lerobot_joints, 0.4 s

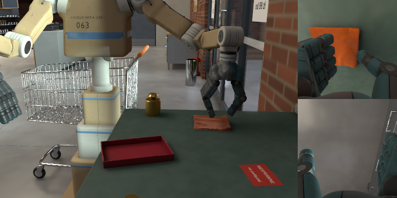R joints 52 14 56 16 -106 -83, 662 -241 77, 0 0 -100, 0 100 0, 156, tips 0 -96 181, 43 93 184, 14 93 184, -14 93 184, -43 93 184. L joints 29 52 61 50 -99 -104, 517 598 63, 0 -5 -100, 1 100 -5, 49, tips 0 35 180, 43 -40 183, 14 -40 183, -14 -40 183, -43 -40 183. Torso joints 578. Camera 1566 424 401, -96 -9 -28, -9 100 -1
{"right_j1.pos": 51.8, "right_j2.pos": 13.7, "right_j3.pos": 56.2, "right_j4.pos": 15.6, "right_j5.pos": -105.9, "right_j6.pos": -82.6, "right_grip.pos": 100, "right_thumb_x.pos": 0.0, "right_thumb_y.pos": -95.8, "right_thumb_z.pos": 180.6, "right_index_x.pos": 42.7, "right_index_y.pos": 92.9, "right_index_z.pos": 183.7, "right_middle_x.pos": 14.2, "right_middle_y.pos": 92.9, "right_middle_z.pos": 183.7, "right_ring_x.pos": -14.2, "right_ring_y.pos": 92.9, "right_ring_z.pos": 183.7, "right_little_x.pos": -42.7, "right_little_y.pos": 92.9, "right_little_z.pos": 183.7, "left_j1.pos": 29.2, "left_j2.pos": 52.3, "left_j3.pos": 60.9, "left_j4.pos": 49.9, "left_j5.pos": -99.1, "left_j6.pos": -104.4, "left_grip.pos": 31, "left_thumb_x.pos": 0.0, "left_thumb_y.pos": 35.0, "left_thumb_z.pos": 180.4, "left_index_x.pos": 42.7, "left_index_y.pos": -39.9, "left_index_z.pos": 183.5, "left_middle_x.pos": 14.2, "left_middle_y.pos": -39.9, "left_middle_z.pos": 183.5, "left_ring_x.pos": -14.2, "left_ring_y.pos": -39.9, "left_ring_z.pos": 183.5, "left_little_x.pos": -42.7, "left_little_y.pos": -39.9, "left_little_z.pos": 183.5, "t1.pos": 578.2}

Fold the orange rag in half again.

{"right_j1.pos": 51.8, "right_j2.pos": 13.7, "right_j3.pos": 56.2, "right_j4.pos": 15.6, "right_j5.pos": -105.9, "right_j6.pos": -82.7, "right_grip.pos": 100, "right_thumb_x.pos": 0.0, "right_thumb_y.pos": -95.8, "right_thumb_z.pos": 180.6, "right_index_x.pos": 42.7, "right_index_y.pos": 92.8, "right_index_z.pos": 183.7, "right_middle_x.pos": 14.2, "right_middle_y.pos": 92.8, "right_middle_z.pos": 183.7, "right_ring_x.pos": -14.2, "right_ring_y.pos": 92.8, "right_ring_z.pos": 183.7, "right_little_x.pos": -42.7, "right_little_y.pos": 92.8, "right_little_z.pos": 183.7, "left_j1.pos": 29.4, "left_j2.pos": 52.0, "left_j3.pos": 60.1, "left_j4.pos": 49.5, "left_j5.pos": -98.6, "left_j6.pos": -104.7, "left_grip.pos": 30, "left_thumb_x.pos": 0.0, "left_thumb_y.pos": 36.9, "left_thumb_z.pos": 180.4, "left_index_x.pos": 42.7, "left_index_y.pos": -34.9, "left_index_z.pos": 183.5, "left_middle_x.pos": 14.2, "left_middle_y.pos": -34.9, "left_middle_z.pos": 183.5, "left_ring_x.pos": -14.2, "left_ring_y.pos": -34.9, "left_ring_z.pos": 183.5, "left_little_x.pos": -42.7, "left_little_y.pos": -34.9, "left_little_z.pos": 183.5, "t1.pos": 578.2}
